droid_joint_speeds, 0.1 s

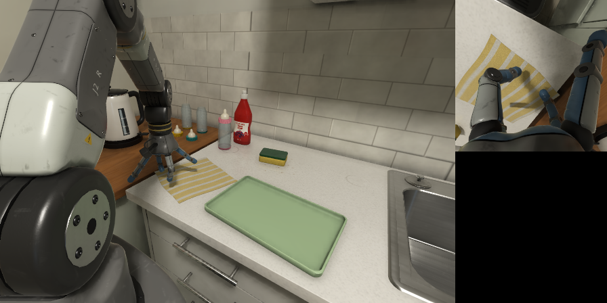R joints -33 35 99 1 45 -35, 358 226 48, 0 1 -100, 37 93 1, 46, tips 0 -30 123, 95 0 110, 0 30 123, -95 0 110. Torso joints 278. Camera -10 -222 384, 76 49 -43, 55 -84 2

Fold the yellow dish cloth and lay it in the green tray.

[-0.01, 0.13, 0.03, 0.00, -0.16, 0.00, 0.64, 0.000, 0.000, 0.000, 0.000, 0.000, 0.000, 0.000, 0.000, 0.000, 0.000, 0.000, 0.000, 0.000]
